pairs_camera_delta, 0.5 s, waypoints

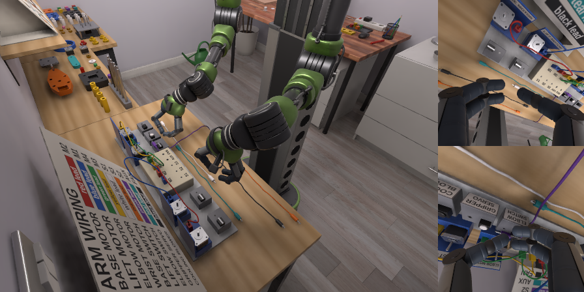R -208 -41 954, -36 90 27, 90 40 -16, 3, tips 0 -11 128, 12 10 130, -12 7 130. L -6 74 676, -17 64 75, -89 -43 16, 17, tips 0 18 130, 12 -17 130, -12 -16 130. Base. Camera 1502, 2 -72 -70

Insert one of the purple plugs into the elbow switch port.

R: position x=+81 y=-14 z=+40 rotation rx=+0.3 ry=+22.8 rz=+6.1 grip=+29 thumb thumb_x=+0 thumb_y=-13 thumb_z=+1 index index_x=+0 index_y=+13 index_z=+1 middle middle_x=+0 middle_y=+16 middle_z=+1 | L: position x=-1 y=+1 z=+0 grip=+1 thumb thumb_x=+0 thumb_y=+0 thumb_z=+0 index index_x=+0 index_y=+0 index_z=+0 middle middle_x=+0 middle_y=+0 middle_z=-1 | base forward=+0 left=+0 turn_left=+0.0
